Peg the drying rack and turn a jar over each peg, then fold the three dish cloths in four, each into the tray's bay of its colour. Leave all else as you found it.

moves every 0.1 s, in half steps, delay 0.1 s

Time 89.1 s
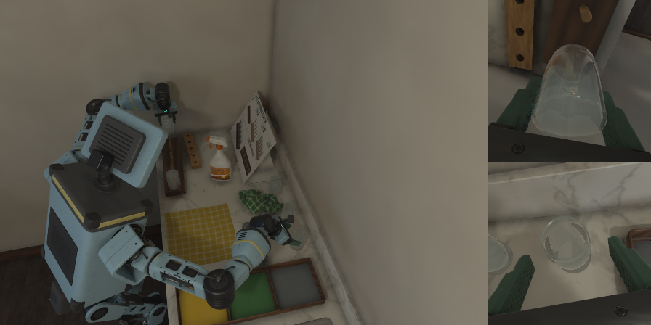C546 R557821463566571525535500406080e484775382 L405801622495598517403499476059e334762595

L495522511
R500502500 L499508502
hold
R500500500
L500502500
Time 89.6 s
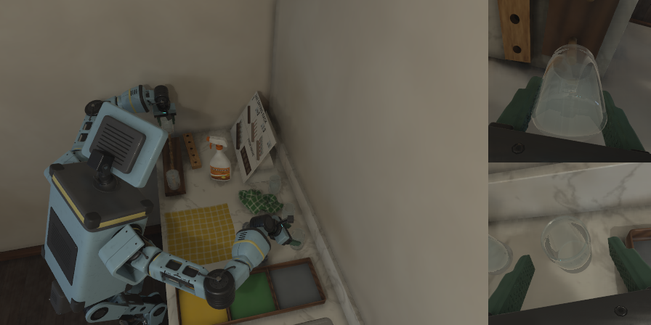C546 R557822463566571525535500406080e485775382 L403805625495598520402500478059e332764595

L500522500
L502546501
L502558501
L502558501
L502554501
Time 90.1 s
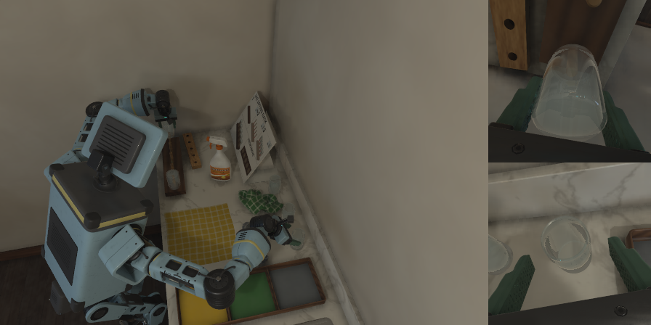C546 R557822463566571525535500406080e485775382 L404814625495598520402499478059e332768596

L501550498
L501538498
L500524500
L500514500
L499510497
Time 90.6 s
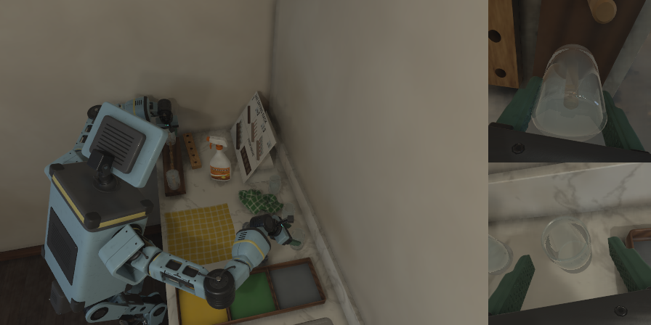C546 R557821463566571525535500406080e485775382 L404826626495598520402500478059e332773597

L499506497
hold
L500506500
hold
L500506500499500502521
L500504500
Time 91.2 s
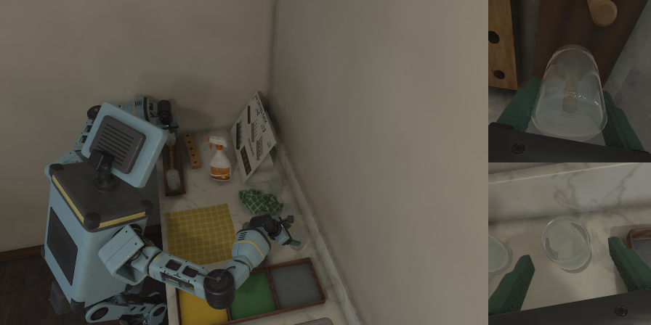C546 R557822463566571525535500406080e485775382 L404826625496598520402500478059e331773597

hold
L500498500
Le498494499
Re501496498
hold
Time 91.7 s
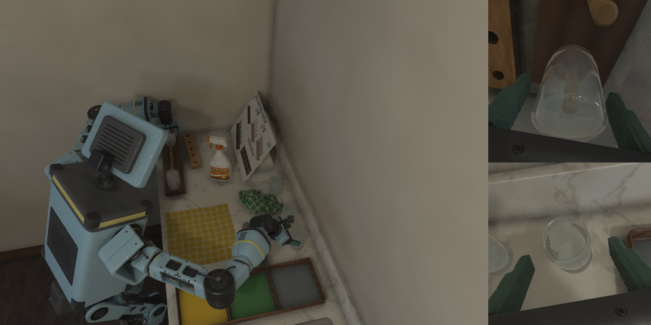C546 R557822463566571525535500406080e485775382 L404827625495598520402499478080e332773597

hold
hold
hold
hold
R510516507500500500503
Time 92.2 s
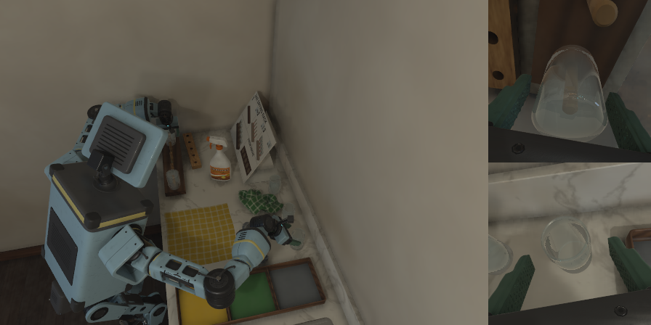C546 R557821463566571525535500406080e484774382 L404827625495598520402499478080e332773597

R519532510500500500496
R523538512
R524536510500500500496
R524534510
R524532510
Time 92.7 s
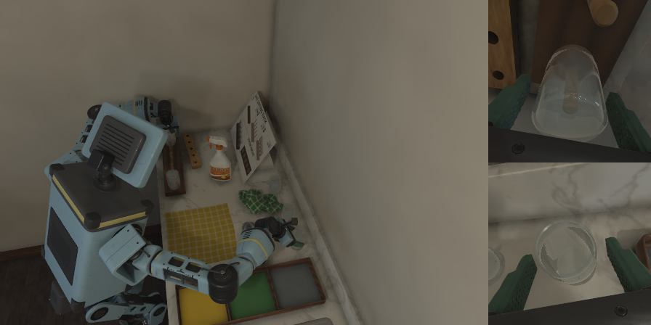C546 R563830466566571525535500406075e487776387 L404827625495598520402499478080e332773597

R523526508
R517518505
R509510504
R502502501
hold
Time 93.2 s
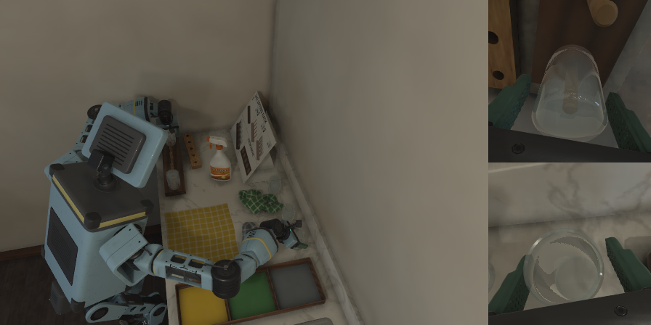C546 R567835467566571525535500406075e489777392 L404827625495598520402499478080e332773597

hold
R500500500500500500494
hold
R500500500500500500494
hold
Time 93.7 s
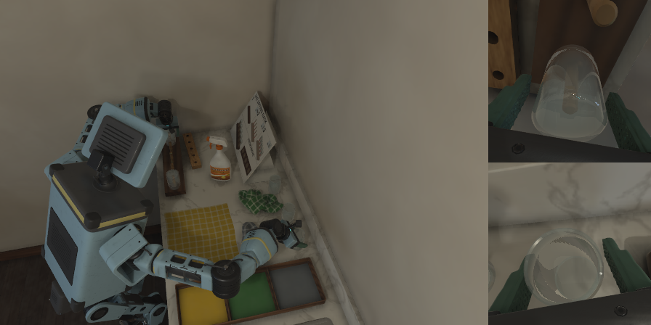C546 R567835467566571525535500406063e489777392 L404827625495598520402499478080e332773597

R500500500500500500494
hold
R500500500500500500494
hold
R500500500500500500494
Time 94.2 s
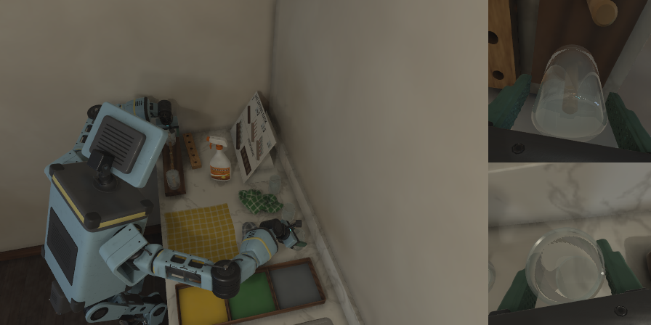C546 R567835467566571525535500406057e489777392 L404827625495598520402499478080e332773597

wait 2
R498482499e500488500 L499476497
R496462498 L499450497
R493448497 L499440497
R485446494503502503500 L498442495
R476438490506502507500 L500444489496498498500
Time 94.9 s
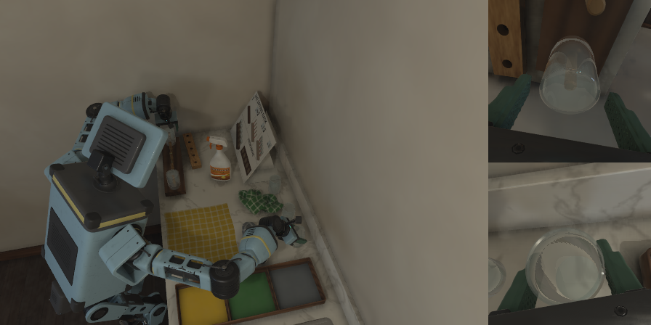C546 R566827467566571525535500406057e488775390 L404817625495598520402500478080e332769596

R463434489508502512500 L507444479492494499500
R455432487511504515500 L511458459483488499500
R451434492512504518500 L517474440475484498500
R439442505515504522500e487486479 L520488432471484496500
R429452520518504525500e490482487 L522492433471482496500
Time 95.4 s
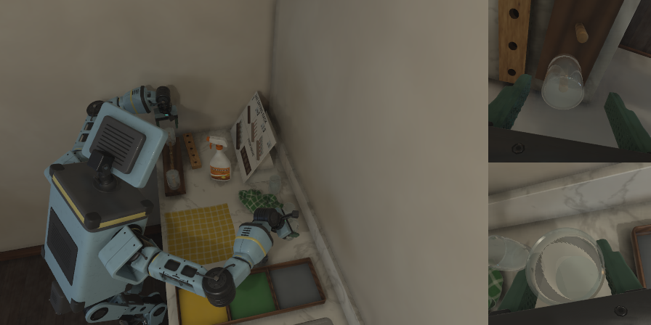C546 R554809464557577530531514406057e484772382 L407805614496600505405498469080e335765595

R423466532519506528500 L520492432471482496500
R423478539518506529500 L520492432471482496500
R420488544518506529500 L521490435470482498500e509500499
R420494549521506528500 L521490435470482498500
R423494552521506528500 L521488435471482496500
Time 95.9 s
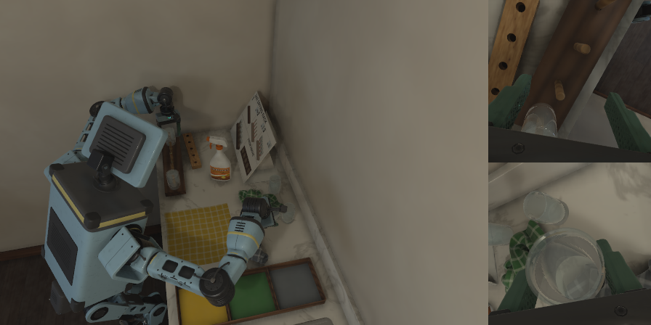C546 R533802474538583541519536409057e483769380 L413803596500597478411490455080e338766595

R426494551520506530500 L522490433471482496500
R425492553521504528500 L520488432471482496500
R424492550519504528500e502490510 L520486432471482496500
R421490547519506528500 L519486434471482496500
R423488543521506528500 L519486434471482496500e495506502
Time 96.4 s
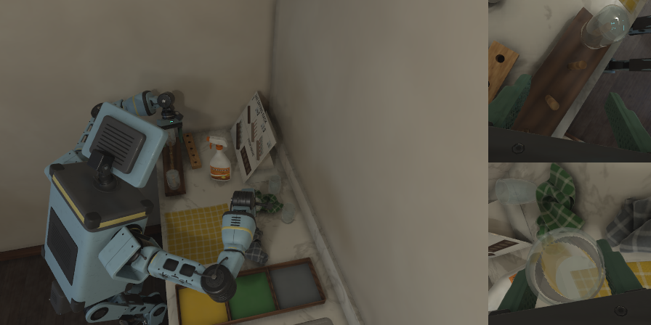C546 R513801488519581555502556417057e484768383 L418800578509588453420479444080e339769595

R425488544521506528500 L521484435471482496500
R425488544521506528500 L523482436471482496500
R424490546521504528500 L523486436469482496500
R425490548520504530500 L524484434469482496500
R425490548518506529500e507496518 L525486437471482496500
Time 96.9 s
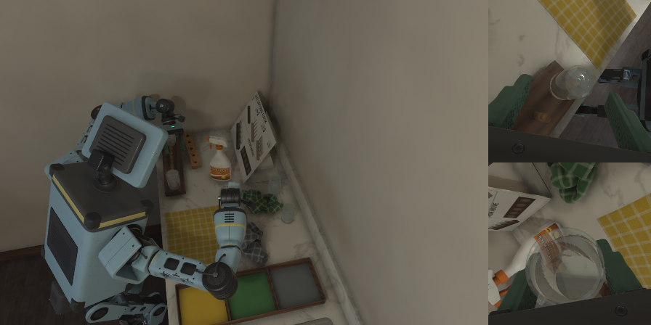C546 R492798500501572569481568429057e485768385 L425795560522572434429465439080e337772596

R423488548519506528500e507492520 L527486437471482496500
R424486546521506526500e507496520 L529490443471482496500
R426486547521506528500e508496521 L529490447472482495500
R426486547521506528500e509494530 L532492451471482496500
R429488544519504526500e509496534 L537494453471482496500
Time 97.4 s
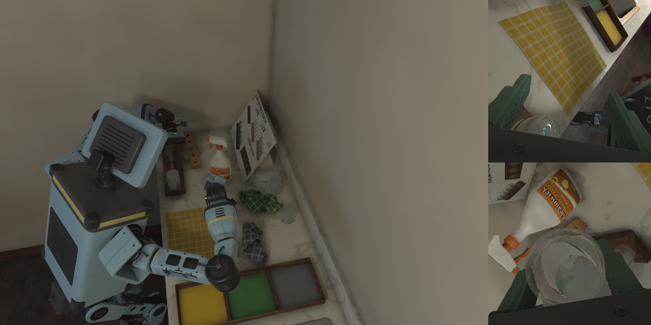C546 R471794513488557581458571444057e487766391 L432792544536552422438451439080e337777597

R456494527513502516500e507500520 L539496456471482496500
Re501500507 L540496458471480496500
L540496458471480496500
R501498498500500500500 L540496456471482496500
L540496458471482496500
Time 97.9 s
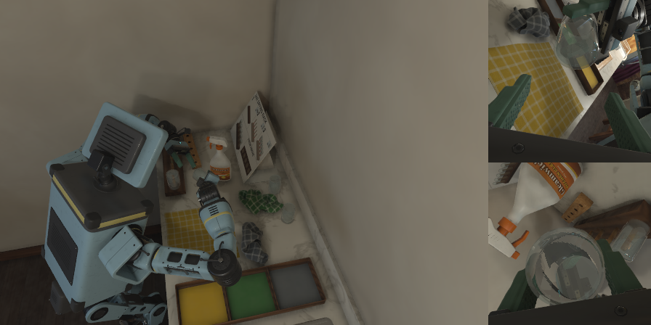C546 R463793518484550585450571450057e488766395 L443791531551528419447436444080e341784596

L538498462474482495500
L523498477484488497500
hold
hold
hold
